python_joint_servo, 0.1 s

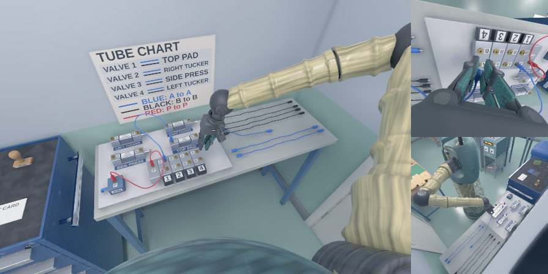R joints 114 51 47 121 -90 -46 73, 648 -187 140, 14 25 -96, 13 96 27, 14. Torso joints 767. Base. Head -18 47. Camera 126 -26 765, 65 -21 -73, -31 -95 0
arm.servo_j([1.997, 0.891, 0.817, 2.114, -1.564, -0.798, 1.273])
arm.gripper.move(0.014)
torso.move(0.767)
base.move(0.000, 0.000, 0.000)
head.move(-0.314, 0.820)

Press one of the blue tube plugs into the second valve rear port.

arm.servo_j([2.011, 0.738, 0.804, 2.172, -1.785, -0.863, 1.542])
arm.gripper.move(0.000)
